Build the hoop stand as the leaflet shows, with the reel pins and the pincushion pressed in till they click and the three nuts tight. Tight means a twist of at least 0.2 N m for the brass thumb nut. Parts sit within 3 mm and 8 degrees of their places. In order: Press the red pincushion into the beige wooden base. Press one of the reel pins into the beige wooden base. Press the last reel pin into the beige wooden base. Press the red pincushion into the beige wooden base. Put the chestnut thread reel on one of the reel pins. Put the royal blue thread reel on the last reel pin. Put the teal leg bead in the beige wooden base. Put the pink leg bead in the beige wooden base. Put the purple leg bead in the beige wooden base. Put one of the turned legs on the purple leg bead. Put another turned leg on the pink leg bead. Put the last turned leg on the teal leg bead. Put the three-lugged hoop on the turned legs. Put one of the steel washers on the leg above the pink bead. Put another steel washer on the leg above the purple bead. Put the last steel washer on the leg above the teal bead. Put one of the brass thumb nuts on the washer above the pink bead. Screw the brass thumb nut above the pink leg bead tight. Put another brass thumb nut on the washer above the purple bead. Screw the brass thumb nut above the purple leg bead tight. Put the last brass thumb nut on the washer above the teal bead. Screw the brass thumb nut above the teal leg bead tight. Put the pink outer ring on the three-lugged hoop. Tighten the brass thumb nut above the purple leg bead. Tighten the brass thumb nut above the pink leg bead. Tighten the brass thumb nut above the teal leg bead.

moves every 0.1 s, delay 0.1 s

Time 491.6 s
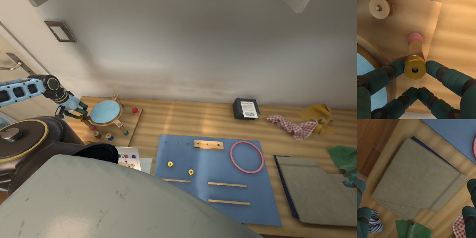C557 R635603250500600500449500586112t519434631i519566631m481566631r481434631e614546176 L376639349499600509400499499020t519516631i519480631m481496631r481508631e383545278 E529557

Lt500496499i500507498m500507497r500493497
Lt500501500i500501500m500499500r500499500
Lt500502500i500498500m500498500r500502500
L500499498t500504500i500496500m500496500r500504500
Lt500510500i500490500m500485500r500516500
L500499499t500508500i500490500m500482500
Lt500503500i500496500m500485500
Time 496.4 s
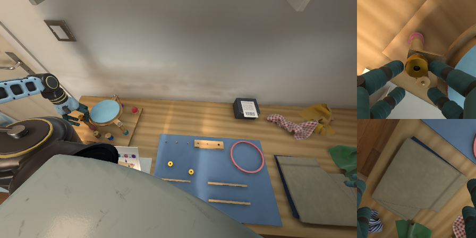C557 R635602250500600500449500586112t519434631i519566631m481566631r481434631e614546176 L381638340506600492585499553027t519522631i519478631m481479631r481521631e383543279 E529557

Lt500495500i500505500m500506500r500494500
Lt500501500i500505500m500506500r500494500
L499499499500502500500t500501500i500500499m500506500r500494500
L498500499500509500500m500506500r500494500
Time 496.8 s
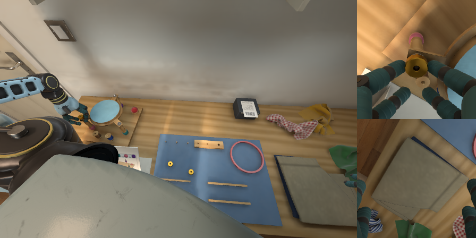C557 R635602250500600500449500586112t519434631i519566631m481566631r481434631e614546176 L381638340506600492585499553023t519520631i519481632m481486631r481514631e383543279 E529557

L497500499500517500500i500499500m500506500r500494500
L496500498500528500500m500506500r500494500
L495500497500537500500m500506500r500494500
L494500497500542500500t500495498i500506498m500505497r500495497e499502498
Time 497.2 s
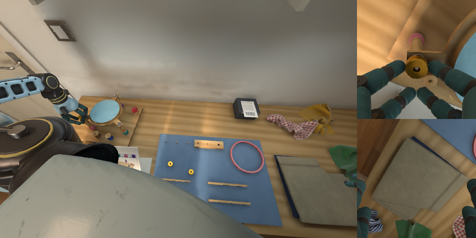C557 R635602250500600500449500586112t519434631i519566631m481566631r481434631e614546176 L379638340504600491595499530025t519521631i519479631m481492632r481507631e383543279 E529557

L493500498500544500500t500491497i500513496m500510494r500490494
L493500500501544500500t500489496i500517494m500514492r500486492
L493500501500544500500t500490497
L493499502500544500500i500515495
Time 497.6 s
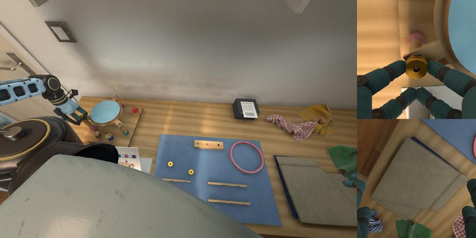C557 R635603250500600500449500586112t519434631i519566631m481566631r481434631e614546176 L377639339498600491597499476020t519518630i519482631m481494630r481506630e383544279 E529557

L494499503500544500500
L495499504500544500500
L495499504500544500500e500501498
L496499505500544500500e499503498
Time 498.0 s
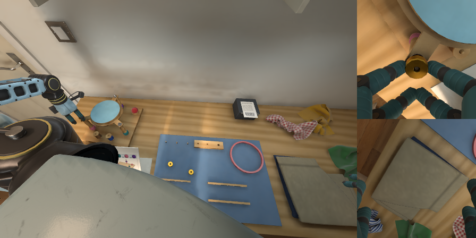C557 R635603250500600500449500586112t519434631i519566631m481566631r481434631e614546176 L374639340494600493570499429019t519518630i519482631m481494630r481506630e383544280 E529557

L497499505500543500500
L498499505500543500500
L498499506501544500500
L499499506501544500500
